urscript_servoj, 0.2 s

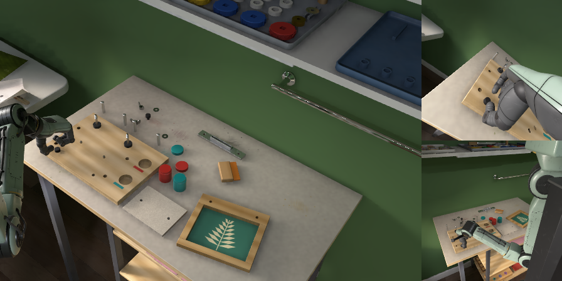R joints -58 -7 120 -26 -84 40, 370 322 41, 3 1 -100, 97 24 3, 14, tips 22 33 129, 23 80 131, 8 53 89, -13 49 80. Torso joints 780. Base. Camera 19 -813 1148, 48 54 -69, 77 -63 5
servoj([-1.0181, -0.1154, 2.0933, -0.4582, -1.4660, 0.6984])
rq_move(224)
set_thumb([0.022, 0.033, 0.129])
set_index([0.023, 0.080, 0.131])
set_middle([0.008, 0.053, 0.089])
set_ring([-0.013, 0.049, 0.080])
set_torso([0.780])
set_base([0.000, 0.000, 0.0000])

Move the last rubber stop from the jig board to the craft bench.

servoj([-1.0184, -0.1261, 2.0552, -0.4614, -1.4227, 0.7207])
rq_move(223)
set_base([0.000, 0.000, -0.0004])
